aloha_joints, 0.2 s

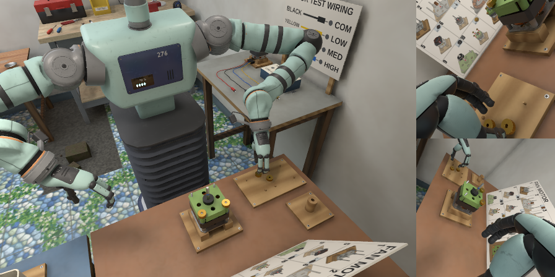R joints 42 86 -27 121 122 -70 3, 423 -253 212, 0 0 -100, 51 86 0, 65, tips 12 1 104, 20 78 105, 5 79 105. L joints 54 77 -72 137 49 -70 93, 399 208 65, 0 0 -100, -96 27 0, 31, tips 13 -18 105, 20 -61 105, 5 -61 105. Torso joints 244. Base. Camera 833 -146 664, -69 30 -66, 43 90 -5
[0.950, 1.348, -1.259, 2.384, 0.848, -1.217, 1.628, 0.38, 0.013, -0.018, 0.105, 0.020, -0.061, 0.105, 0.005, -0.061, 0.105, 0.730, 1.500, -0.465, 2.116, 2.126, -1.226, 0.049, 0.80, 0.012, 0.001, 0.104, 0.020, 0.078, 0.105, 0.005, 0.079, 0.105, 0.244, 0.000, 0.000, 0.000]

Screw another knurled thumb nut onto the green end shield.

[0.933, 1.342, -1.262, 2.373, 0.824, -1.206, 1.626, 0.38, 0.014, -0.018, 0.105, 0.020, -0.061, 0.105, 0.005, -0.060, 0.105, 0.731, 1.500, -0.465, 2.116, 2.126, -1.226, 0.049, 0.80, 0.012, 0.001, 0.104, 0.020, 0.079, 0.105, 0.005, 0.078, 0.105, 0.244, 0.000, 0.000, 0.000]
